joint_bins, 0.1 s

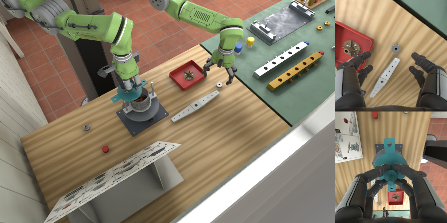R joints -21 -3 81 33 120 147 -39, 507 -33 220, -2 -2 -100, -100 -3 2, 4, tips 19 -10 145, 18 10 145, -18 9 145, -18 -10 145. L joints 18 22 39 31 143 114 -27, 590 360 88, -1 0 -100, 88 47 -1, 90, tips 18 53 147, 18 -53 147, -18 -53 147, -18 53 147. Torso joints 842. Base. Camera 1019 -218 901, -43 30 -85, 58 82 0

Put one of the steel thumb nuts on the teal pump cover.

125 131 123 131 130 125 134 0 128 128 128 128 128 128 128 128 128 128 128 128 129 132 120 126 132 120 132 184 128 128 128 128 128 128 128 128 128 128 128 128 128 128 128 128
